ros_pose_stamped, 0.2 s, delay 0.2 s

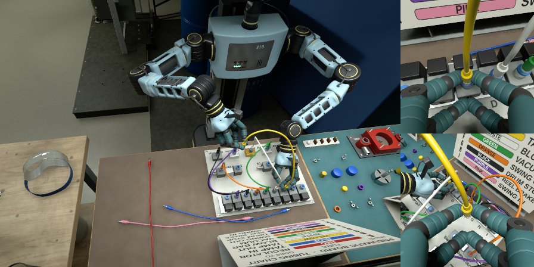R 547 -158 1133, 50 50 -70, 71 -71 0, 5, tips 19 -11 131, 19 10 131, -19 5 130, -19 -5 130. L 629 38 921, 70 -15 -69, -21 -98 -1, 5, tips 19 10 129, 19 -11 131, -19 -4 129, -19 5 130. Base. Camera 935 -366 1786, -56 11 -82, 16 99 3
right_pose: {position: {x: 0.5467, y: -0.1583, z: 1.1334}, orientation: {x: -0.852, y: -0.354, z: -0.355, w: 0.147}}
right_gripper: {position: 0.0048}
right_thumb: {thumb_x: 0.0187, thumb_y: -0.0106, thumb_z: 0.1312}
right_index: {index_x: 0.0186, index_y: 0.0104, index_z: 0.1307}
right_middle: {middle_x: -0.0186, middle_y: 0.0048, middle_z: 0.1297}
right_ring: {ring_x: -0.0186, ring_y: -0.0047, ring_z: 0.1298}
left_pose: {position: {x: 0.6293, y: 0.0385, z: 0.9210}, orientation: {x: 0.915, y: -0.099, z: 0.389, w: 0.038}}
left_gripper: {position: 0.0047}
left_thumb: {thumb_x: 0.0194, thumb_y: 0.0100, thumb_z: 0.1290}
left_index: {index_x: 0.0186, index_y: -0.0109, index_z: 0.1308}
left_middle: {middle_x: -0.0186, middle_y: -0.0042, middle_z: 0.1287}
left_ring: {ring_x: -0.0186, ring_y: 0.0052, ring_z: 0.1298}
base: {forward: 0.0000, left: 0.0000, turn_left: 0.000}

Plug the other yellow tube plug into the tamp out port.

right_pose: {position: {x: 0.5504, y: -0.1584, z: 1.1318}, orientation: {x: -0.853, y: -0.354, z: -0.354, w: 0.148}}
right_gripper: {position: 0.0000}
right_thumb: {thumb_x: 0.0187, thumb_y: 0.0143, thumb_z: 0.1172}
right_index: {index_x: 0.0196, index_y: -0.0246, index_z: 0.1067}
right_middle: {middle_x: -0.0186, middle_y: -0.0257, middle_z: 0.1064}
right_ring: {ring_x: -0.0186, ring_y: 0.0258, ring_z: 0.1066}
left_pose: {position: {x: 0.6316, y: 0.0385, z: 0.9188}, orientation: {x: 0.918, y: -0.099, z: 0.383, w: 0.037}}
left_gripper: {position: 0.0003}
left_thumb: {thumb_x: 0.0192, thumb_y: -0.0116, thumb_z: 0.1174}
left_index: {index_x: 0.0186, index_y: 0.0241, index_z: 0.1068}
left_middle: {middle_x: -0.0186, middle_y: 0.0248, middle_z: 0.1077}
left_ring: {ring_x: -0.0186, ring_y: -0.0260, ring_z: 0.1067}
base: {forward: 0.0001, left: 0.0000, turn_left: 0.000}
